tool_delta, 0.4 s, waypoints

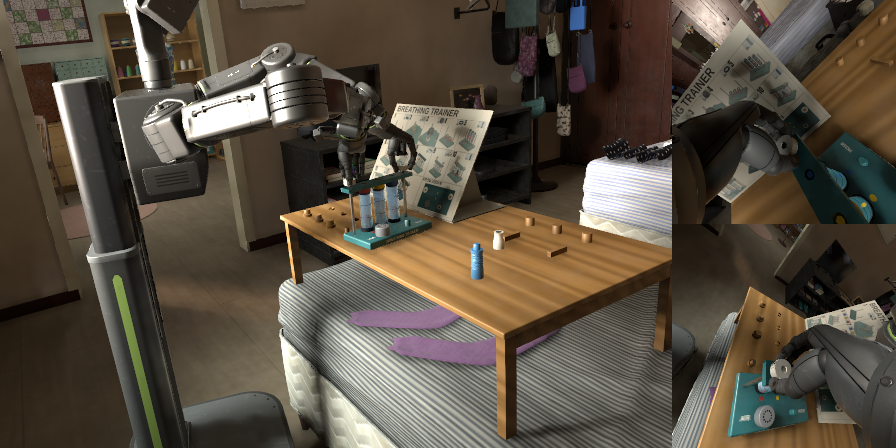R -4 321 1292, 0 100 -1, -10 1 99, 25, tips 12 22 104, 18 57 105, 3 62 105, -11 54 102, -23 56 92. L 136 322 1387, 0 100 0, -90 0 -44, 24, tips 12 -21 104, 20 -56 105, 5 -58 105, -8 -34 55, -18 -33 50. Base. Camera 698, -3 31 95, 99 10 0

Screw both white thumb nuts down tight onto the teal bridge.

R501500500501500599481t502514496i499490498m500496499r500500500l500500500 L498501499499499599482t501486497i499507498m499510497r500500497l501500497 B500500500
